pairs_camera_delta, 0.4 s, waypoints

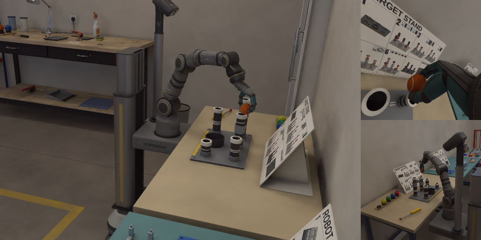R 277 -50 1497, -2 92 39, 61 32 -72, 42, tips 13 11 104, 18 66 105, 3 65 105. Base. Camera 701, 5 -93 -36

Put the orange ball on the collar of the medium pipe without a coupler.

position x=-37 y=+66 z=-30 rotation rx=-2.2 ry=+3.2 rz=+2.9 grip=-14 thumb thumb_x=+1 thumb_y=+17 thumb_z=-3 index index_x=-1 index_y=-12 index_z=-2 middle middle_x=+1 middle_y=-7 middle_z=-2 | base forward=+0 left=+1 turn_left=+0.0
